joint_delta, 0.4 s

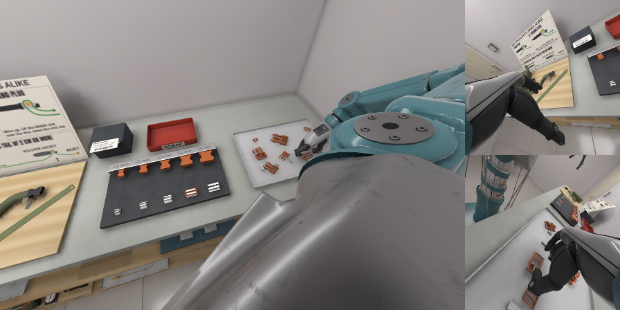R joints 75 115 -115 92 148 -55 -119, 160 -553 21, 0 0 -100, 53 85 0, 30, tips 16 16 107, 16 78 108, 6 43 74. L joints 52 36 -24 129 41 -115 44, 462 226 227, 0 0 -100, -100 0 0, 96, tips 15 12 123, 21 -106 124, 4 -106 125. Torso joints 331. Base. Head -49 52. Camera 109 -57 530, 41 -47 -78, -75 -66 0

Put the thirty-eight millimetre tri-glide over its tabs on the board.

R504499490489504498492499t500500500i500500500m500500500 L500500500500500500500500
